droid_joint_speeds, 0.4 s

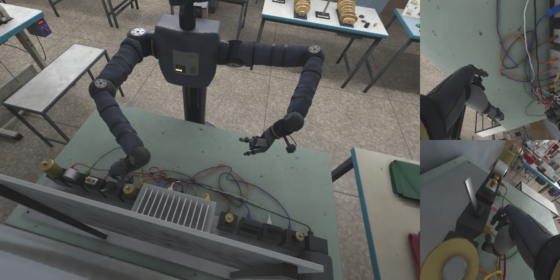R joints 87 12 -105 59 -111 102 -31, 647 -180 41, 16 -2 -99, -15 -99 0, 14, tips 18 26 107, 17 68 108, 6 44 74, -10 40 66, -21 39 60. L joints -37 107 24 102 -45 63 -79, 466 314 155, 9 -94 -34, 3 -33 94, 71, tips 15 12 123, 15 -105 124, 7 -43 74, -10 -40 66, -22 -39 60. Torso joints 649. Base. Camera 944 188 862, -57 -3 -82, -12 99 5

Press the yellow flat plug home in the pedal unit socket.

[-0.04, -0.03, -0.02, -0.06, -0.02, -0.04, -0.01, 0.85, 0.000, 0.000, 0.000, 0.000, 0.000, 0.000, 0.000, 0.000, 0.000, 0.000, 0.000, 0.000, 0.000, 0.000, 0.000, 0.00, 0.00, 0.00, 0.00, 0.00, 0.00, 0.00, 0.26, 0.000, 0.000, 0.000, 0.000, 0.000, 0.000, 0.000, 0.000, 0.000, 0.000, 0.000, 0.000, 0.000, 0.000, 0.000, 0.000, 0.000, 0.000, 0.000]
